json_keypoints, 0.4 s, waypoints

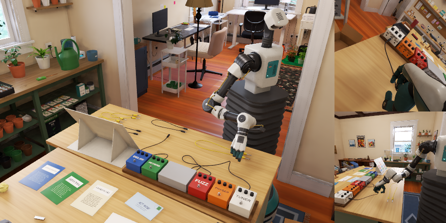R 349 -420 52, 0 0 -100, 66 -75 0, 11, tips 18 28 106, 18 66 107, 6 43 74, -10 40 66, -22 39 59. Base. Camera 1323 -1338 1051, -79 38 -48, 43 90 0
{"arm": {"points": [349.1, -420.2, 171.7, 338.8, -408.7, 51.6, 359.2, -432.1, 51.7], "thumb": [17.6, 28.3, 106.0], "index": [17.6, 65.7, 107.5], "middle": [6.3, 43.2, 73.9], "ring": [-10.2, 40.3, 65.6], "little": [-21.6, 39.3, 59.2]}, "base": [0.0, 0.0, 0.000]}

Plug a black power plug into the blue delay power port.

{"arm": {"points": [349.0, -420.1, 171.7, 338.8, -408.6, 51.7, 359.3, -432.1, 51.8], "thumb": [17.6, 28.3, 105.9], "index": [17.4, 66.2, 107.4], "middle": [6.3, 43.2, 73.3], "ring": [-10.3, 40.4, 64.9], "little": [-21.3, 39.3, 58.7]}, "base": [-67.6, -44.3, -0.001]}
